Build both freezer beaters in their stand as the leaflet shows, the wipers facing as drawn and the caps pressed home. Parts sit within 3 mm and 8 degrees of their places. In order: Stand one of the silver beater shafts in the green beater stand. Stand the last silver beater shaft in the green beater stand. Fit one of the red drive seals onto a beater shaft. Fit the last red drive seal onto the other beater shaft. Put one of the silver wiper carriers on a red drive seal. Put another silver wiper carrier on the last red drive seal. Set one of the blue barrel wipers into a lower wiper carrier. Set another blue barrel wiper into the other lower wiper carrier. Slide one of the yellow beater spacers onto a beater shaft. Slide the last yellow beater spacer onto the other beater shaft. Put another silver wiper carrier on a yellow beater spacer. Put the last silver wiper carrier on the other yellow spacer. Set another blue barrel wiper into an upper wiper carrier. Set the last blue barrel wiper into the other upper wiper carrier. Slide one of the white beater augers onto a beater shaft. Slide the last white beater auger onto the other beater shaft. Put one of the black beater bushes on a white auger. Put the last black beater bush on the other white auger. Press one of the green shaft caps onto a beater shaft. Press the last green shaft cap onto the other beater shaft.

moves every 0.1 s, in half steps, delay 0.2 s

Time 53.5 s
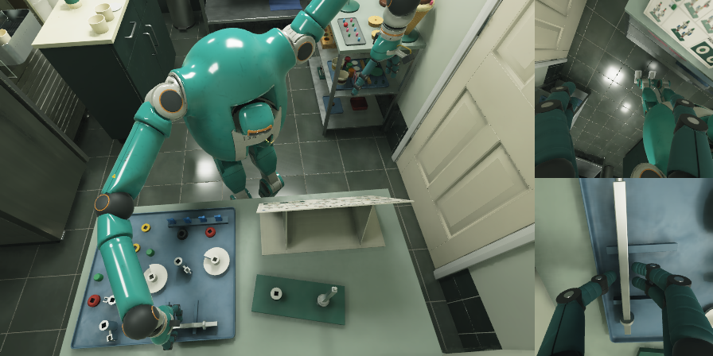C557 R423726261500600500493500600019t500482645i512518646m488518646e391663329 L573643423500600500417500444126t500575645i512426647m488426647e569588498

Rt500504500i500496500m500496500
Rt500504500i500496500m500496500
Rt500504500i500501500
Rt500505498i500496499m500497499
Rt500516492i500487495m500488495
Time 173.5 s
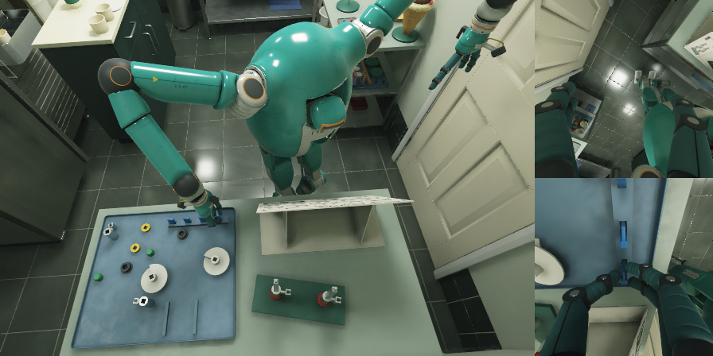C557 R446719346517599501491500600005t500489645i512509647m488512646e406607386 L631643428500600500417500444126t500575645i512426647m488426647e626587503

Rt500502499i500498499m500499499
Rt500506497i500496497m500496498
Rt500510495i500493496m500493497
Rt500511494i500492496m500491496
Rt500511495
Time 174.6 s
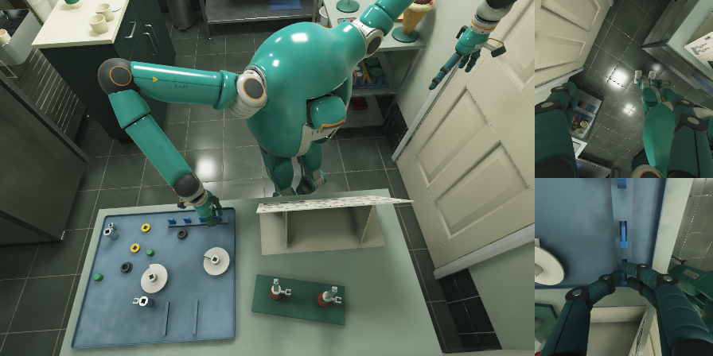C557 R446719346517599502491500600000t500491645i512507646m488510646e406607386 L631643428500600500417500444126t500575645i512426647m488426647e626587503

R498492499
R498490499
R501488498
R500486500
R500482500
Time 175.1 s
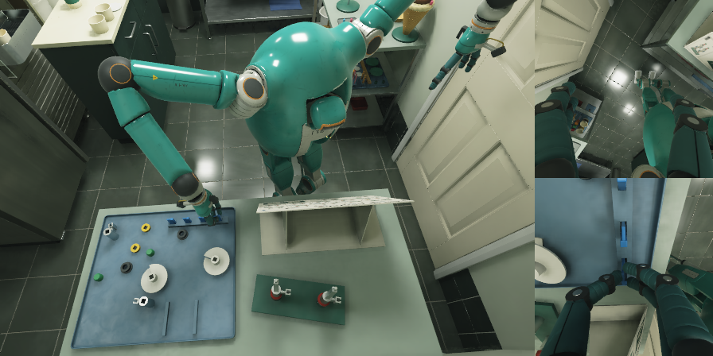C557 R446717345517599502491500600000t500491645i512507646m488510646e406606387 L631643428500600500417500444126t500575645i512426647m488426647e626587503

R500478500e495500522
R502478501
R499478502
R499482502
R500488500
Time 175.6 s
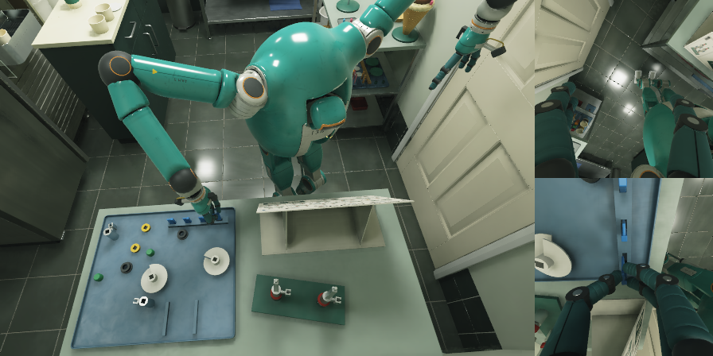C557 R446712346517599501491500600000t500491645i512506646m488510646e405605393 L631643428500600500417500444126t500575645i512426647m488426647e626587503

R500494500
hold
hold
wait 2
R503490497500506500500
R507478492500512500500
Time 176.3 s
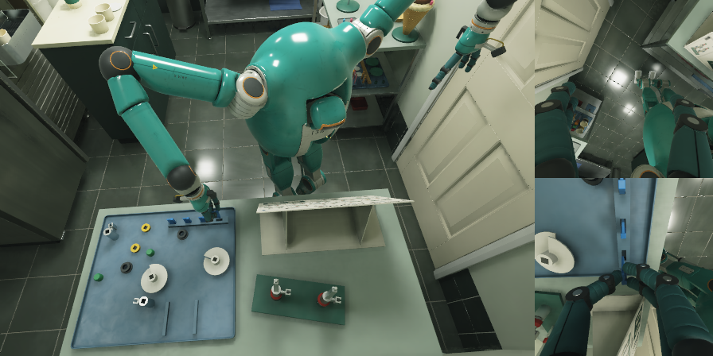C557 R446710346517599501491500600000t500491645i512506646m488510646e405605394 L631643428500600500417500444126t500575645i512426647m488426647e626587503

R509464490501520502500
R510456488501524504500
R512448483501528504500
R512442481501532502500
R513438479501532504500
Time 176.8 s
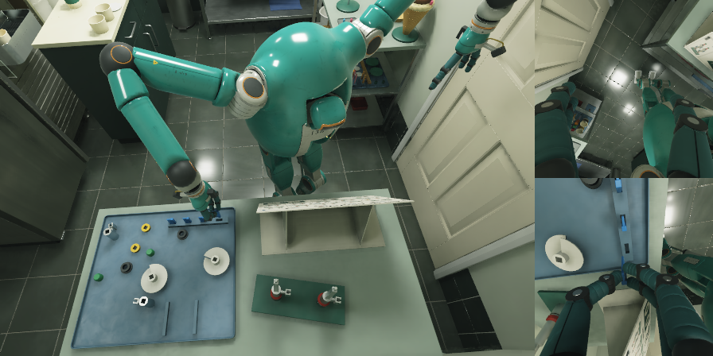C557 R448701343515599499507500600000t500491645i512506646m488510646e406603397 L631643428500600500417500444126t500575645i512426647m488426647e626587503

R513438479501532504500
R515440478501534502500
R520446475501532502500
R528456469503532503500
R534464464503532503500t500511495i500491496m500491497e502508453
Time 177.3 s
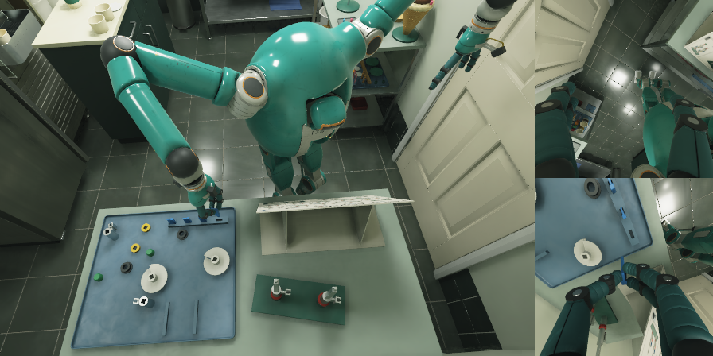C557 R452684337511599496538500592000t500491645i512506646m488510646e407601397 L631643428500600500417500444126t500575645i512426647m488426647e626587503

R535466463503532503500
R535464461502532501500
R536466463502534501500m500491496
R538466464504534501500
R538466464504532501500
